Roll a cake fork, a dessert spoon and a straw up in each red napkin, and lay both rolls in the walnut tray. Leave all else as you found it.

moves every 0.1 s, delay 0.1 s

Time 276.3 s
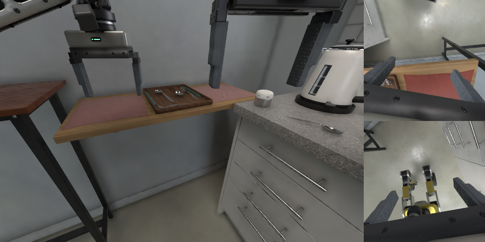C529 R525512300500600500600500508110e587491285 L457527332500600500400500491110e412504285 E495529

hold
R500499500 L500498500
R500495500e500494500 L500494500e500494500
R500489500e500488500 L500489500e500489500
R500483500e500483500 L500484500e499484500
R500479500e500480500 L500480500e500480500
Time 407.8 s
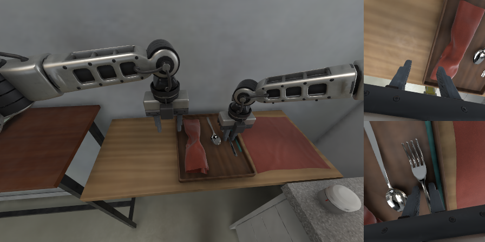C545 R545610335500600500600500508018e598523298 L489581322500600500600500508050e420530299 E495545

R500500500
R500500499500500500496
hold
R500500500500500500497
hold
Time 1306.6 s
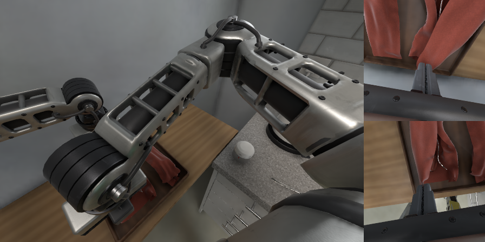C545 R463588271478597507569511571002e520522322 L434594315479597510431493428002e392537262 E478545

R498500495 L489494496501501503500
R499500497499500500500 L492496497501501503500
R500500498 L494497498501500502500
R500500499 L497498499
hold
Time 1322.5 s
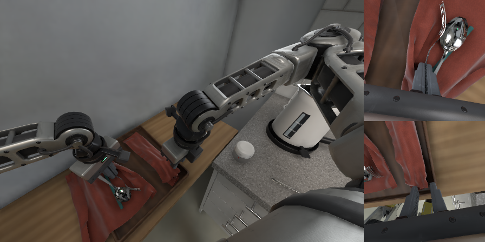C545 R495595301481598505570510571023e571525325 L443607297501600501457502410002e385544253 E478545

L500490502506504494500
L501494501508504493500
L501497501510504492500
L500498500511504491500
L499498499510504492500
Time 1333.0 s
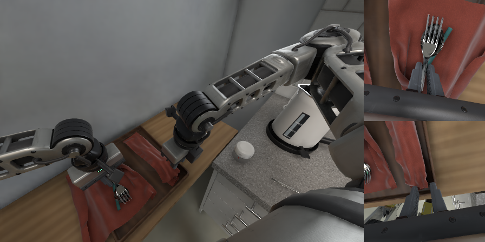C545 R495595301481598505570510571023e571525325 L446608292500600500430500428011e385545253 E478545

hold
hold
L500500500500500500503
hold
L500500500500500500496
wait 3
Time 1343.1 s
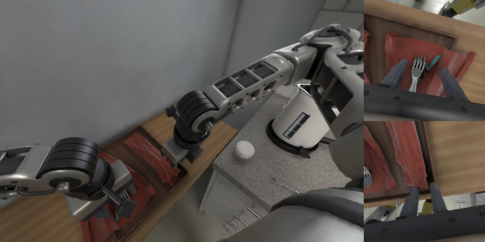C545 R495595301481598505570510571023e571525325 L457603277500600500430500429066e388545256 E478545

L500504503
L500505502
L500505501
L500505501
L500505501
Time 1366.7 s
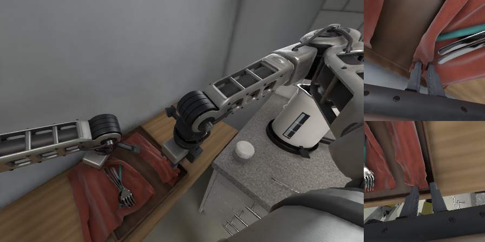C545 R495595301481598505570510571023e571525325 L428610310455589510478500402011e395546264 E478545

L499503497500500500497
L499502497
L499503497499500500503
hold
hold
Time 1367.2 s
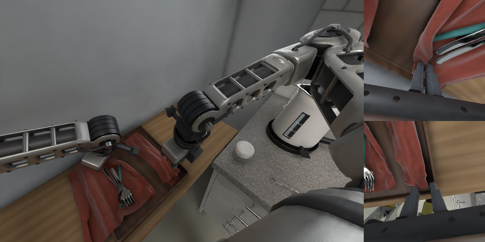C545 R495595301481598505570510571023e571525325 L428610309455589510478500402007e394546263 E478545

hold
hold
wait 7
L499500500
hold
L498499500
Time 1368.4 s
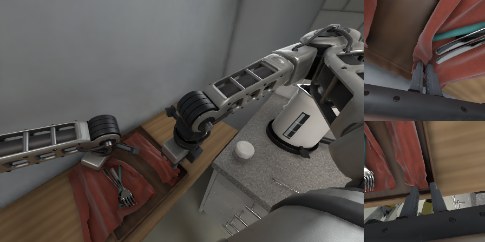C545 R495595301481598505570510571023e571525325 L428609309455589509478499402007e395546263 E478545

L499497500
L499497500
L500498500
hold
L500499500
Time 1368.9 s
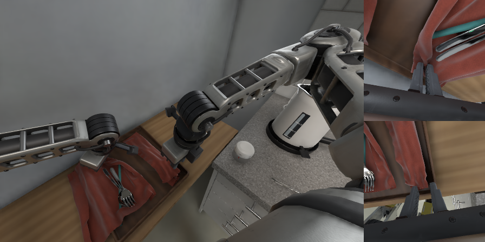C545 R495595301481598505570510571023e571525325 L428608309455589509478499402007e394545263 E478545

hold
hold
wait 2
L500499500500500500495
hold
hold
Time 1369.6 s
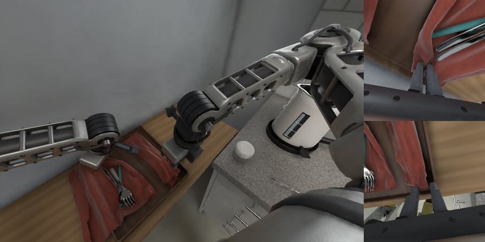C545 R495595301481598505570510571023e571525325 L428608309455589509478499402002e394545263 E478545

hold
hold
hold
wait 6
L500499501
L500498501
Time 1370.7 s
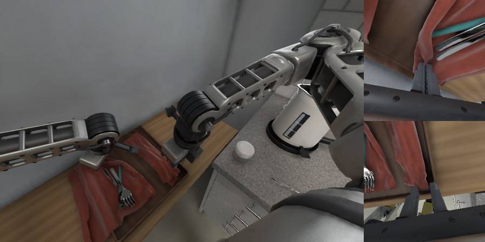C545 R495595301481598505570510571023e571525325 L428608309455589509478499402002e394545263 E478545

L500497501500501499500
L500496500500502499500
L500495500501502499500
L501495501501502499500
L501496501
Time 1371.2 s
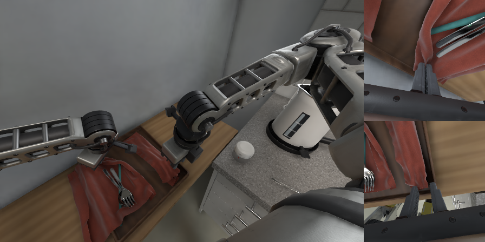C545 R495595301481598505570510571023e571525325 L428606309457590511475501403002e393544262 E478545

L501496501499501499500
L500497500
L499498500500501500500
hold
hold
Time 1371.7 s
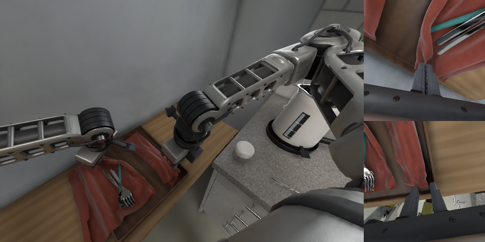C545 R495595301481598505570510571023e571525325 L428604309458590512474500403002e393543262 E478545

hold
hold
L501498501500501500500
L501496502500503499500
L501494503500504498500
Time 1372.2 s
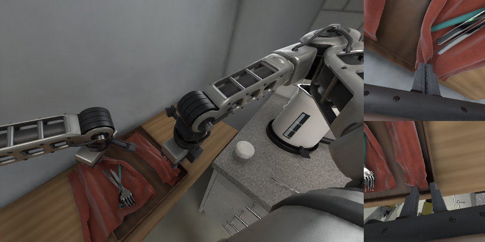C545 R495595301481598505570510571023e571525325 L428603310458590512472500404002e392542262 E478545

L501492503499505498500
L502491505499507498500
L503491507499509498500
L504492508499510498500
L504493509500510498500
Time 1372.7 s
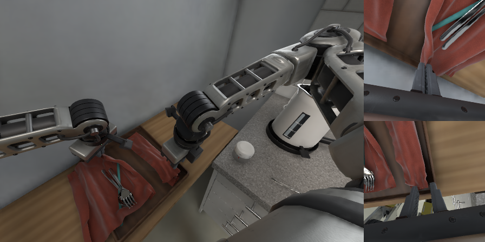C545 R495595301481598505570510571023e571525325 L430599313464592516458500409002e391539262 E478545

L505494509500509499500
L505496508499508499500
L504497507499506499500
L503498505500504499500
hold
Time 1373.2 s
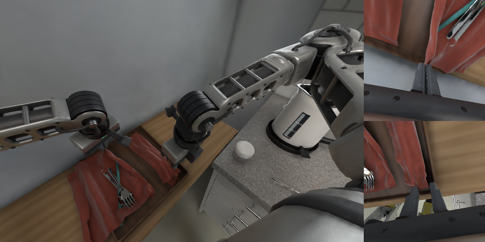C545 R495595301481598505570510571023e571525325 L432597317468593520447500415002e392538262 E478545

hold
hold
L501500502499501500500
L503500504499502501500
L505501506498503501500
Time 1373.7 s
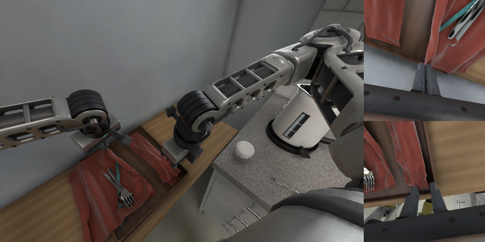C545 R495595301481598505570510571023e571525325 L433597318468593520445499416002e393538263 E478545

L505502507498504501500
L506503509497505502500
L506504510497506502500
L506505509497505502500
L506506507497504502500
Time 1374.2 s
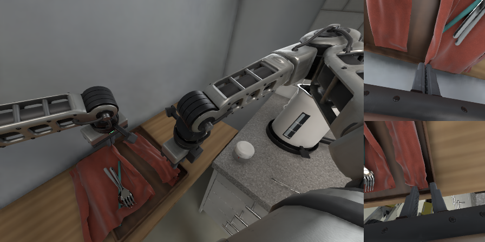C545 R495595301481598505570510571023e571525325 L436599322467593518438493422002e398538268 E478545

L505507506497504502500
L505508506497504503500
L505508506497503503500
L505508505498503502500
L503506503498502501500
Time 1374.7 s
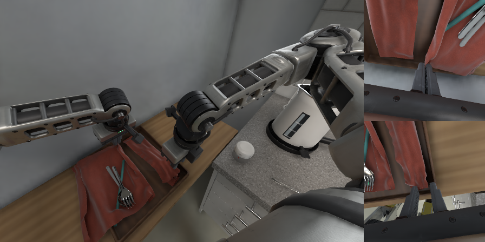C545 R495595301481598505570510571023e571525325 L438603325464592515434486426002e403539272 E478545

L501504502499501501500
hold
hold
hold
hold
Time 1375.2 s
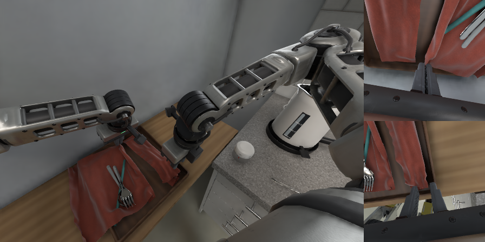C545 R495595301481598505570510571023e571525325 L439604326463592514433484427002e404540273 E478545

hold
hold
L500501500498500501500
L499502500497500502500
L499502500496500504500
L500502499494501506500
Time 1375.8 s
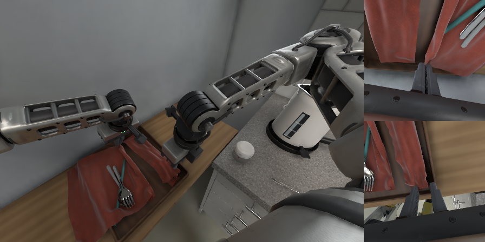C545 R495595301481598505570510571023e571525325 L438604326460591510434479428002e406540274 E478545

L501503499493501507500
L500503499492500508500
L500503499492500508500
L501504499492501507500
L501503499492501507500
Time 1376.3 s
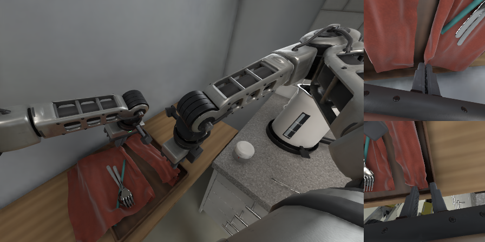C545 R495595301481598505570510571023e571525325 L439606325448585498437460433002e416541279 E478545

L501502499493500506500e517498507
L501501500496500505500
L500500500497500503515e508495503
L500501500498500501507
hold
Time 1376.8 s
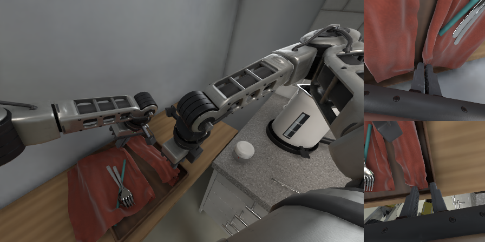C545 R495595301481598505570510571023e571525325 L439607325442581491441450437008e422540282 E478545

L500500500
L500499500500500500508
L500499501
L502500502500500500512
L502500502
L502500502
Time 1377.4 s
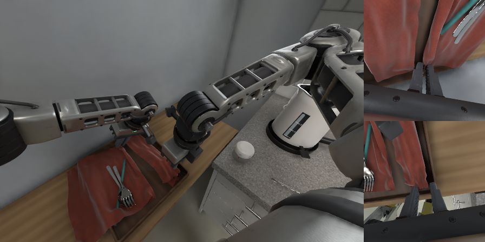C545 R495595301481598505570510571023e571525325 L439607326442581491441450437008e423540282 E478545

hold
hold
hold
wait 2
L502496502501501498500
L503491504503502496500
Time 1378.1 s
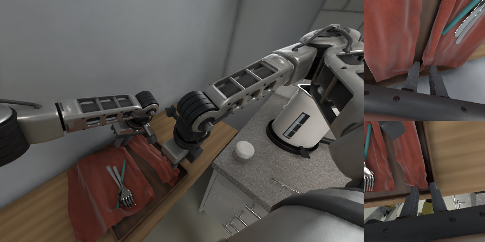C545 R495595301481598505570510571023e571525325 L440606326443581492440451437020e423539282 E478545

L504488504504503494500
L505488504505504492500
L502489501505506490500
L499491497505509490503
L497493493506510490503
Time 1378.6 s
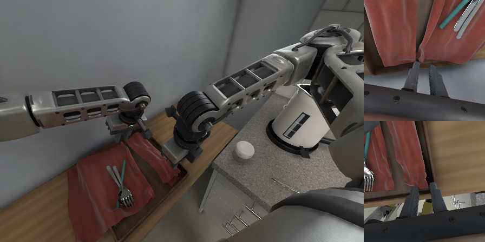C545 R495595301481598505570510571023e571525325 L441600327456589505427467440021e413535278 E478545

L496494491506510490497
L497496489505510490500
L498498487505510491500
L500499486506511492500
L503501485505512494500
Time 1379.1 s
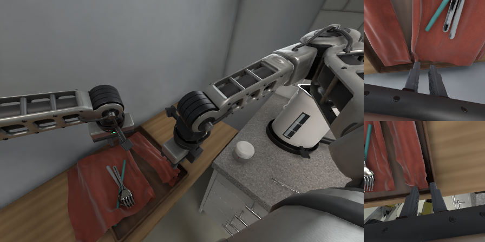C545 R495595301481598505570510571023e571525325 L440598321475594522412487454018e397533267 E478545

L506504482505512495500
L509507477505513495503
L511508475504512496500
L511508477504510497495
L509507482503508497500
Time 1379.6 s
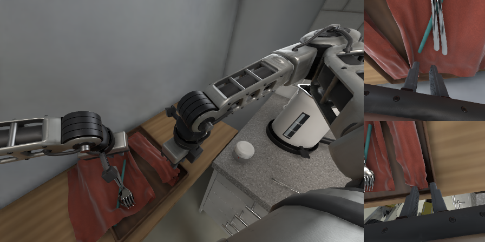C545 R495595301481598505570510571023e571525325 L445601309489593535403498474017e388536258 E478545

L507505488502506498500
L503502494
L501500498
hold
hold
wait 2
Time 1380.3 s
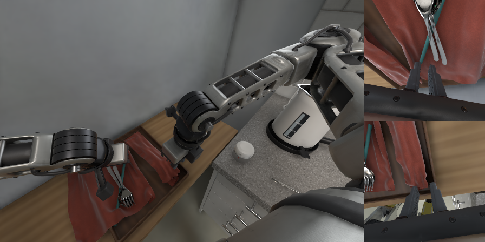C545 R495595301481598505570510571023e571525325 L447602306492592537402500479016e387537256 E478545

L500501501
L501502502
L501503502500501500500
L501504503
L500505503499501499500
L501505503
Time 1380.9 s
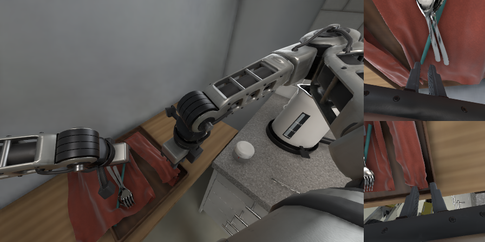C545 R495595301481598505570510571023e571525325 L447604307493593537402500481016e387538257 E478545

L501505502500501500500
L501506501
L500506501500501500500
L500505501
L501505501
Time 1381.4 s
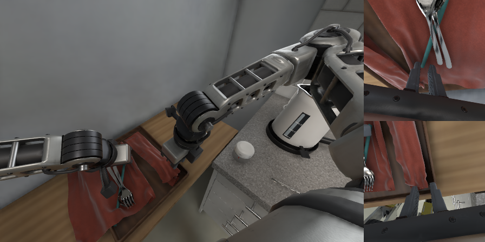C545 R495595301481598505570510571023e571525325 L448607308494593537402500482016e388539257 E478545

L501506501
L500505501
L500503500
hold
hold
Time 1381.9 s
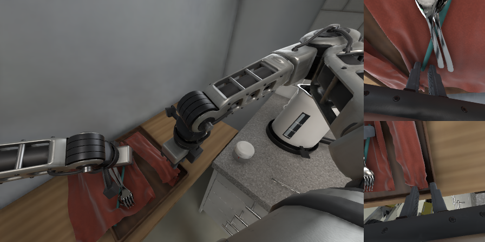C545 R495595301481598505570510571023e571525325 L448609308494593537402500482016e388540258 E478545

L500500500500500500496
L501500500
L501500500500500500495
L501500500500500500497
hold
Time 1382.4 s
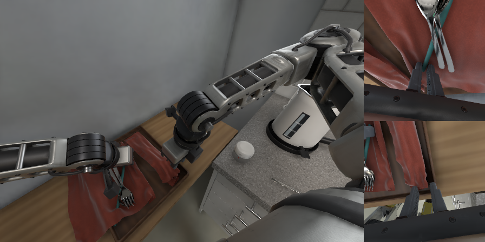C545 R495595301481598505570510571023e571525325 L448609308494593537402500482008e388540258 E478545

L500500500500500500497
hold
hold
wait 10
L501498501501500500500
L501497501
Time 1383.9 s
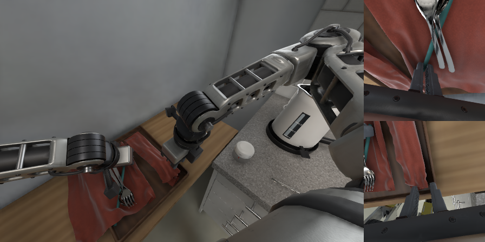C545 R495595301481598505570510571023e571525325 L448609308494593537402500482007e388540258 E478545

L500495501502500501500
L500494501504500501500
L500495502
L499497503502500500500
L499497505502500500500
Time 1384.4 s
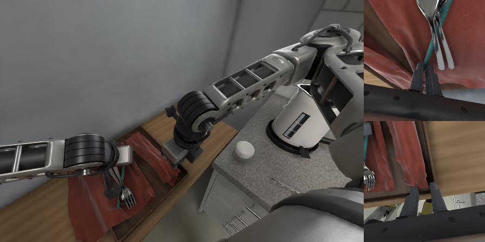C545 R495595301481598505570510571023e571525325 L448607309493591541402500482007e388540258 E478545

L498497506
L498498508501500500500
L498499509501500501500
L498499508501500501500
L499499508501500500500
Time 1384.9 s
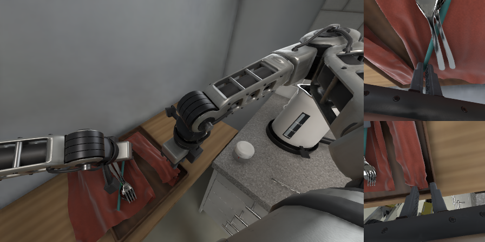C545 R495595301481598505570510571023e571525325 L447606313492590543402500482007e389539258 E478545

L499499507502500500500
L499499506
L499499506501500500500
L499498507501500500500
L499498507501500500500
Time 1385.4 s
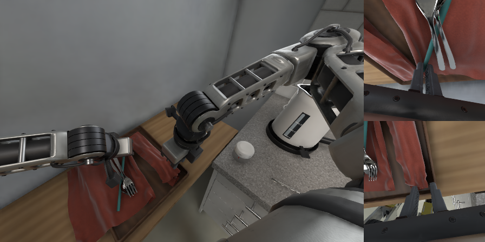C545 R495595301481598505570510571023e571525325 L447605317492589545402500482007e389539259 E478545

L499498507501500500500
L498498506
L498499506501500500500
L499499505
L500499503
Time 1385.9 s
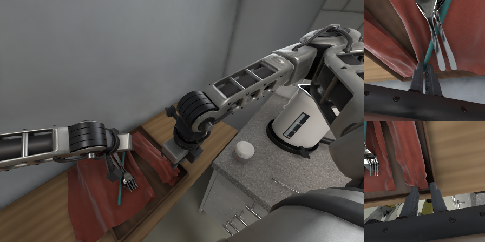C545 R495595301481598505570510571023e571525325 L446604320492588547402500482007e390539260 E478545

hold
hold
L500499500500499500500
L499499499500498500500
L497500499500496500500
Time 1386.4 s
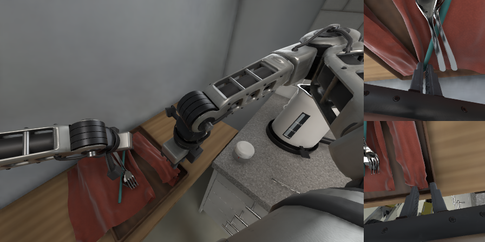C545 R495595301481598505570510571023e571525325 L446604321491588547402501481007e390539260 E478545

L496500499500494500500
L495500499499493500500
L495499500499493500500
L495500499500493500500
L495500498500493500500
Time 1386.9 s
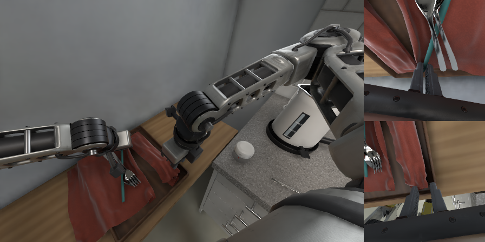C545 R495595301481598505570510571023e571525325 L443604320486588545405501469007e390539260 E478545

L495500498499493500500
L495500498499492500500
L495501497499492500500
L495501497499493500500
L496501497499493500500
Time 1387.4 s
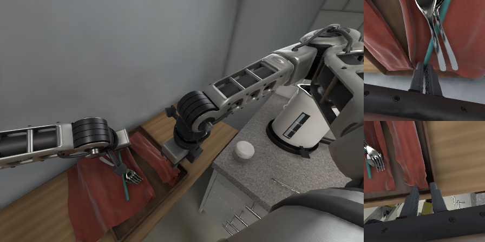C545 R495595301481598505570510571023e571525325 L440604319480589541410500456007e391540261 E478545

L496501498499493500500
L495501498499493500500
L495501497499493499500
L495501498499493499500
L496501498499494500500
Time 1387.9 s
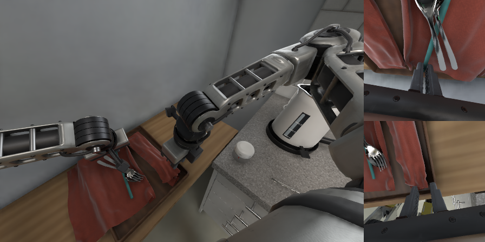C545 R495595301481598505570510571023e571525325 L438605318475590537417500444007e391541261 E478545

L498500498500496500500
L499500499500497500500
hold
hold
hold
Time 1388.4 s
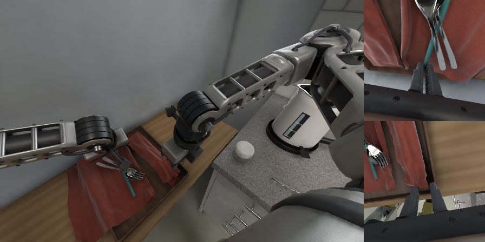C545 R495595301481598505570510571023e571525325 L437605317473590535420500440007e391541261 E478545

L500501499
L500502500500500499500
L500502500499499499500
L499502500499499499500
L500503500499499499500
L500503500498499499500
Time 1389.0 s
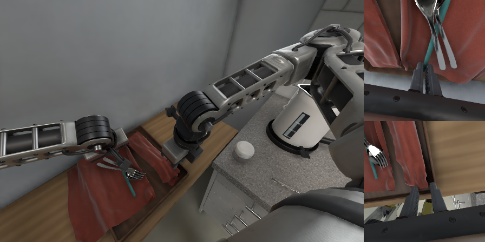C545 R495595301481598505570510571023e571525325 L437606317474590534420500439006e391541261 E478545

L501504500498499498500
L500504500498499498500
L500504500
L500505500499499499500
L500504500499499499500
